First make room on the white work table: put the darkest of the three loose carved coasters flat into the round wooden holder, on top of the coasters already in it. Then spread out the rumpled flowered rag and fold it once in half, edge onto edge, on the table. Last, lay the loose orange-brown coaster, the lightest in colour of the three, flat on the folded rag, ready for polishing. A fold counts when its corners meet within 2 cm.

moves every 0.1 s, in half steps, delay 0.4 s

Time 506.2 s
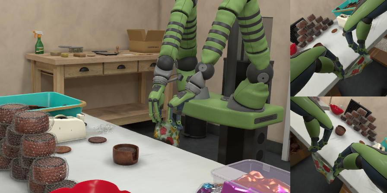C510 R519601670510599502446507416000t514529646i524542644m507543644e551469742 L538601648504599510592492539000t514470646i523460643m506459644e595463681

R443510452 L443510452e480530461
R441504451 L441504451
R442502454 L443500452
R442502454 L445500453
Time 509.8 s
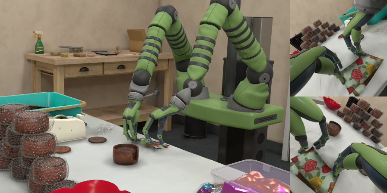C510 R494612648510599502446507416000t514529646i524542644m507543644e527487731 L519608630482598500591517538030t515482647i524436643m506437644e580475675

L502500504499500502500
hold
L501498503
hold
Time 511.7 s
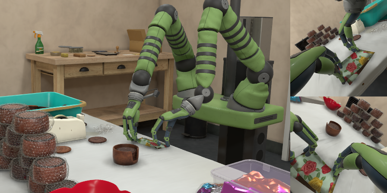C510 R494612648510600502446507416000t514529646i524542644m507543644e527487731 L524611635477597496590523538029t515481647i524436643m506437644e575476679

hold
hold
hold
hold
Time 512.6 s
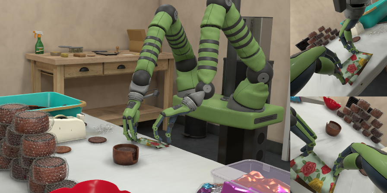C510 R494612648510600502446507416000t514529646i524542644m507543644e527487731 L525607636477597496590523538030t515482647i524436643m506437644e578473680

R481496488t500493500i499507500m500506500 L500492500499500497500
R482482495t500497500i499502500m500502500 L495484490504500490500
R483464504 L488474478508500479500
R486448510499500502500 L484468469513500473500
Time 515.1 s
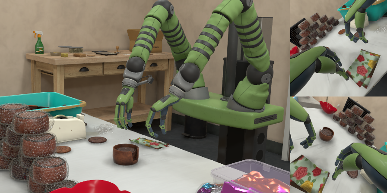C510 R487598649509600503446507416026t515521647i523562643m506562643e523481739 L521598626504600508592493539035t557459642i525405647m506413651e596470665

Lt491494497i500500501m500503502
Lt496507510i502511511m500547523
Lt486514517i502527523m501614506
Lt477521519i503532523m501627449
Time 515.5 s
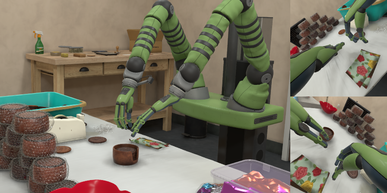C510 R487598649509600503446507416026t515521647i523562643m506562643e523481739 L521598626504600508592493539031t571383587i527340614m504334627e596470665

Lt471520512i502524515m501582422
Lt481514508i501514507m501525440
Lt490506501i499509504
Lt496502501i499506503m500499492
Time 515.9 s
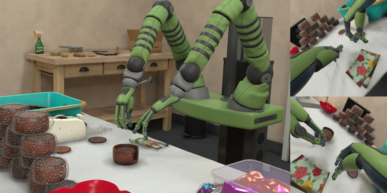C510 R487598649509600503446507416026t515521647i523562643m506562643e523481739 L521598626504600508592493539000t557395603i529364635m505447633e596470665

Lm500498494
Rt509504501i501509502m500502501 Lt499501500
Rt542525494i503539503m500524508
Rt561551477i503566494m500557508 Lt500500499
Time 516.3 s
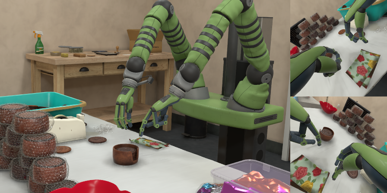C510 R487598649509600503446507416026t515521647i523562643m506562643e523481739 L521598626504600508592493539000t536408609i530380643m506471570e596470665

Rt551572456i503580474m499593485
Rt513574446i501560468m498580473
Rt490551460m498545476
Rt489523480
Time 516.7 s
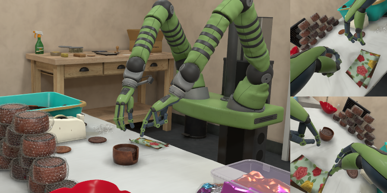C510 R487598649509600503446507416038t569555635i526614644m506602654e523481739 L521598626504600508592493539000t535409609i529381644m506470568e596470665

Rt491507496i501500500m500497502
Rt494495508i502492508m500453522
Rt487487517i502475520m500387505
Rt478480519i502469522m501373448
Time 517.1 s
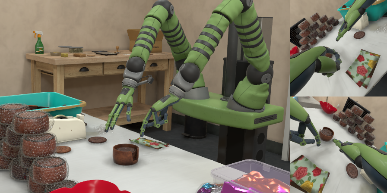C510 R487598649509600503446507416030t570617587i527659616m504665628e523481739 L521598626504600508592493539000t535409608i529381644m506470568e596470665

Rt472479513i502476516m501419422
Rt481485509m501475441
Rt490494502i500491505m500499481
Rt497497502i499492503m500501492
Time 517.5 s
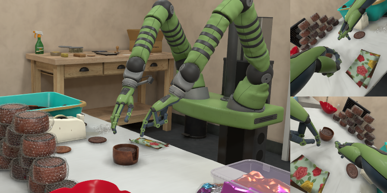C510 R487598649509600503446507416000t552603604i530632637m505535610e523481739 L521598626504600508592493539000t535409608i529381644m506470568e596470665

Rt497499500
R516502508499496502500 L512502507498504499500
R536508518501490503500t499499499 L526508514497506501500
R557512526500484504500 L542512520496508502500
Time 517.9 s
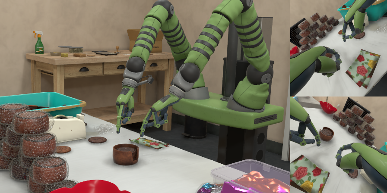C510 R487598649509600503446507416000t537593609i530621643m505529572e523481739 L521598626504600508592493539000t535409608i529381644m506470568e596470665

R568514531498482503500 L550516522496510502500
R573516534497480505500 L553516524496512502500
R575518538497478505500 L555516525496512502500
R581518540497478505500 L558516528495512504500e597528429
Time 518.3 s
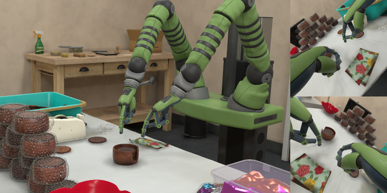C510 R492599651507600503450506414000t535591608i530618643m505530568e525479739 L525600628504600506593494537000t535409608i529381644m506470568e600470662

R586520543498476503500 L561516527495512504500e595528437
R594522546497474505500 L566518530495514504500e595532444
R597524549497472505500 L570522532495516504500e594536448
R599526549497472505500e566488492 L570524532495516504500e589538452
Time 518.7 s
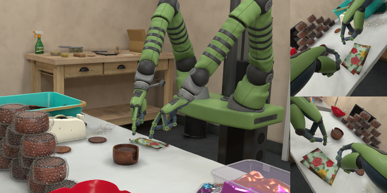C510 R502602656504600502459504409000t535591608i530618643m505530568e531476740 L533602631503600504595496532000t535409608i529381644m506470568e615473650

R588530541498478503500e563496486 L561528531497512505500e576540456
R566536530499484502500 L541532526498508503500e551544457
R541538517 L522536521e528544459
R521534508 L508532514499502502500e513540465
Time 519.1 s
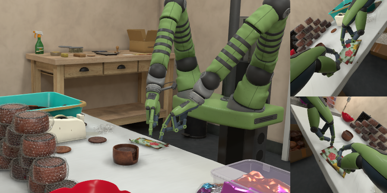C510 R517606663501600501472501404000t535591608i530618643m505530568e540473740 L543606635502600501597498524000t535409608i529381644m506470568e630478641

R510526504 L502526511
L502514511
R501506503 L504508512e506516487
L503502514e509512489
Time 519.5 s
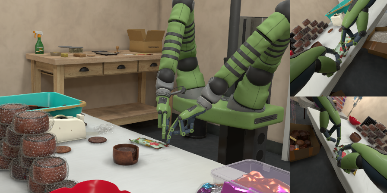C510 R525611666500600500479500402000t535591608i530618643m505530568e547474737 L548611638500600500598500521000t535409608i529381644m506470568e636484635

Ri500500501 L503500514e508512491
L502500515
L502500515i501502500
hold
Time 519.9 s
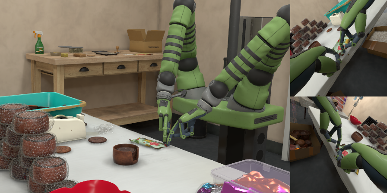C510 R526613666500600500479500402000t535591608i530619643m505530568e548476735 L548613640499600500598501520000t535409608i529380643m506470568e638487633

hold
hold
Li500501501
hold
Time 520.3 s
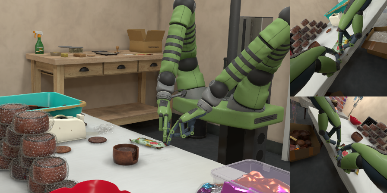C510 R526613666500600499479499402000t535591608i530619644m505530568e548475735 L549613641499600500598501521000t535409608i530381643m506470568e639489632

Li500502501
hold
L501496503i500502501
R499498502 L502486501
R495486504i500499500 L501472498
R488462504 L497454493
R468442506503504499500 L485442486499500497500i500499499
R437434505503508499500i500501500 L461440475500498496500
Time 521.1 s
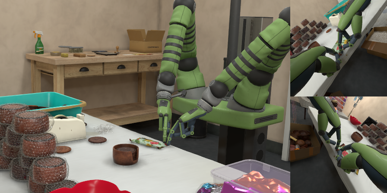C510 R526613666500600499479499402000t535591608i530619644m505530568e548475735 L549613642499600500598501521000t535409608i530382644m506470568e639488632

R414440505503512499500 L442446468500496496500e434444555
R414456505506512499500 L439456469500496496500i500499500e433460545
R427466503506510499500 L448466474e440470538
R441474503503508499500 L457472478501498498500e447476535
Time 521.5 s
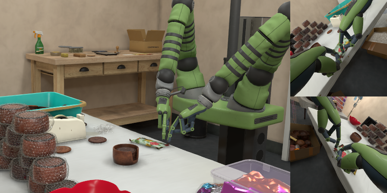C510 R522606666500600501478501403000t535591608i530618644m505530568e543472741 L547606640501600500598499521000t535409608i530382644m506470568e636480639

R446476503503508499500 L462476481501498498500e448478533
R443476504503508499500 L459474479499496497500
R434472503503510499500 L452472474499496497500
R424468504503510499500 L445468470500496496500
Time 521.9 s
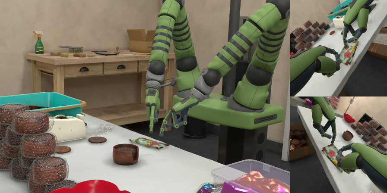C510 R509600667501600503472503404000t535591608i530619644m505530568e532470747 L539600635503600501597497522000t535409608i530381644m506470568e627474646

R421468505503510499500 L444468472
R422468503504510498500 L448470474502498497500
R437472503503510499500 L457474482502498497500
R460482503 L471482489
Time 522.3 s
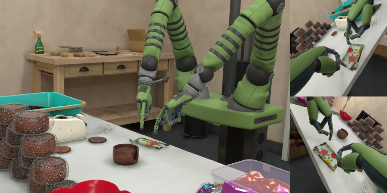C510 R501597667502600504468505405000t535591608i530619644m505530568e525470751 L532597631504600501597496524000t535409608i530381644m506470568e622474647

hold
hold
R499496502500500500500
R499498502
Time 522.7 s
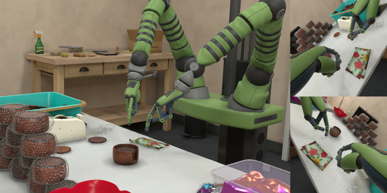C510 R489593667503600506463507407000t535591608i530619644m505530568e518471756 L524593627507600502597493525000t535409608i530381644m506470568e622478642

hold
hold
R485502493500506500500 L478504493498502503500
R467506484500514500500 L455510486497504505500
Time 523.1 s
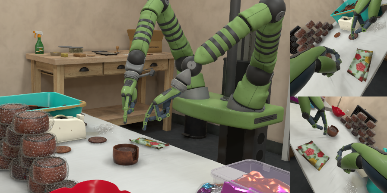C510 R488592668502600507462507408000t535591608i530619644m505530568e517471756 L524592627507600502596493525000t535409608i530381644m506470568e621479642

R444512472501524498500 L421518471496508510500
R426516463501532498500 L398524464497510512500
R414518457501536498500 L380526457496512514500
R408518454500538500500 L374528456498514515500
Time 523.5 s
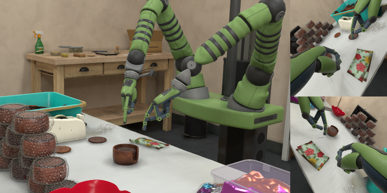C510 R487592667503600507461507408000t535591608i530619644m505530568e517472755 L522592626506600502597494525000t535409608i530381644m506470568e620480641

R407518453500538500500 L371530454498514515500
R407520453502540501500 L372532452498514515500
R407520453502540501500 L370532451497514517500
R407520453502540501500 L370530451497514517500e429642462
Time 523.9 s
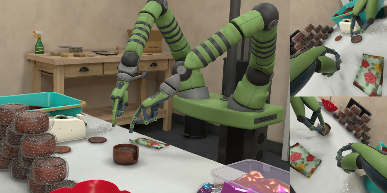C510 R476595661505600507446509416000t535591608i530619644m505530568e516478747 L506596620500600500598500520000t535409608i530381644m506470568e610491634

R407518453500540500500 L369530453497514517500e423648475
R407520453500540500500 L369530453497514517500e418658488
R408520454500540500500 L372530452497512517500
R412518456500538500500 L380530455498512515500
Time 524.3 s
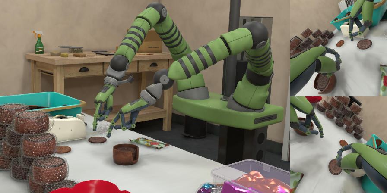C510 R461598653507600507430510429000t535591608i530619644m505530568e514489737 L485601613493600500599507512000t535409608i530381644m506470568e599511626

R426514463500532500500 L399526462499510513500
R442512472500524500500 L422522470498508511500
R464506482 L451514483
R481502493499508502500 L477508492500502504500
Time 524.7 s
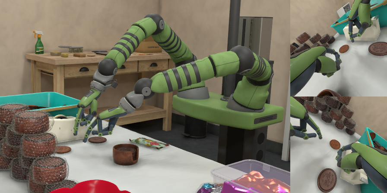C510 R447602646509599506416511446000t535591608i530619644m505530568e511503728 L464606605485599499599515504000t535409608i530381644m506470568e586535626

L492502497
hold
hold
hold
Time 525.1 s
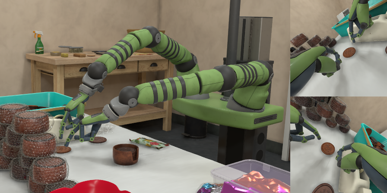C510 R438604641510599505410511457000t535591608i530619644m505530568e508514724 L452609600480598500598520500000t535409608i530381644m506470568e575547632

R501516498 L496514510
R502532497 L494530513
R499540497 L493540515
R500536500 L496538510
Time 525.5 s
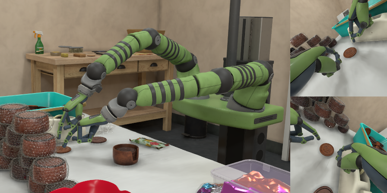C510 R437604641509599504410510458000t535591608i530619644m505530568e508514724 L451610600479598500598521500000t535409608i530381644m506470568e575547632

R499526502 L500526507
R502516501 L502514504
R504508498 L500506507
R504502493 L497502512
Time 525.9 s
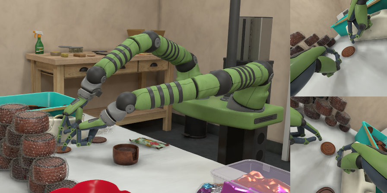C510 R437609640510599505410511458000t535591608i530619644m505530568e508518723 L450615601479598500598521500000t535409608i530381644m506470568e574550633

R506500490 L497500517
R507500488i500500499 L497500517
L499498513
hold
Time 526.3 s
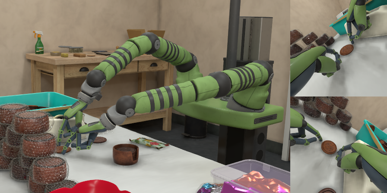C510 R437611639509599504410510458000t535591608i529619644m505530568e508519722 L450617602479598500598521500000t535409608i530381644m506470568e574551633

hold
R503498499i502499501
Ri502498501
Ri503499501 Li502500500
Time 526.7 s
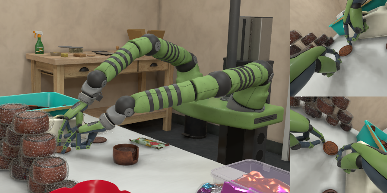C510 R438611638509599504409510459000t535591608i528620643m505530568e508521722 L449617604479598500598521500000t535409608i528381644m506470568e574550633

R502496501 L501494503
R503478502 L502478504
R510460504i503499500 L509458508i503499499
R532444513500496500500 L531442518500500500500
R559442523500494500500 L561440527500496500500
R586454533500492500500i503501499 L591454539500494500500i503497499e596396450
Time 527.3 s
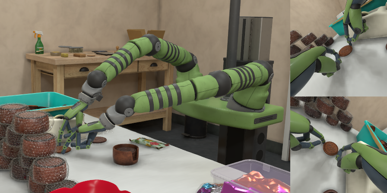C510 R438610638509599504409510459000t535591608i529618644m505530568e508521721 L449616604479598500598521500000t535409608i528382644m506470568e574550633

R601470538500490500500i503502499 L611474549500492500500
R608482542500486500500i503502499 L621490555500490500500
R607490544498484499500 L622496558501488498500i503498499
R595492541498482499500i503502499 L609500555501488498500
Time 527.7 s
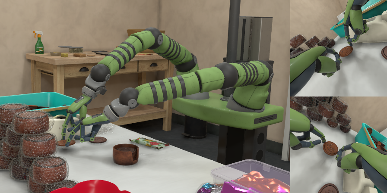C510 R445603640509599505410510458000t535591608i529617644m505530568e513509724 L456608606479598499598521502000t535409608i529382644m506470568e583537627

R579496536499484497500 L591500551501490498500i504497499
R564496529501484498500 L576500544501490498500
R557496526500484500500 L569496541501490498500
R569496529500482500500i504502500 L580494546501486498500e474402590
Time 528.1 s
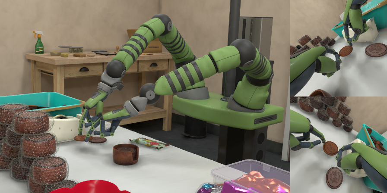C510 R460602647509600505413510452000t535591608i529618644m505530568e523495727 L474607614479598497597522509000t535409608i529382644m506470568e593513628

R582496535500478500500 L598494555500482500500e484406592
R596496542500474500500 L612494562500480500500e491410593
R604496545498472499500 L620496564497478501500i504497499e496418592
R606496546498472499500i504501499 L622496565497476501500e503430585
